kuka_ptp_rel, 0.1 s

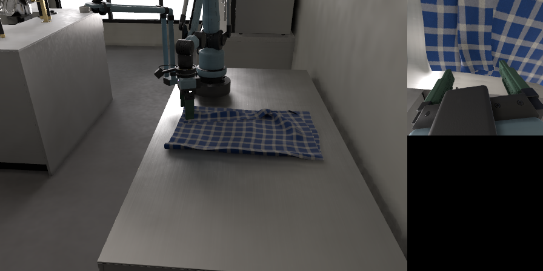R joints 59 9 146 0 90 -121, 146 -238 37, 0 0 -100, 89 -46 0, 94. Camera 1011 -885 540, -67 56 -49, 64 77 0

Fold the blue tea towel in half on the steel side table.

PTP_REL {A1 0.00, A2 1.15, A3 1.33, A4 0.00, A5 0.00, A6 0.00}
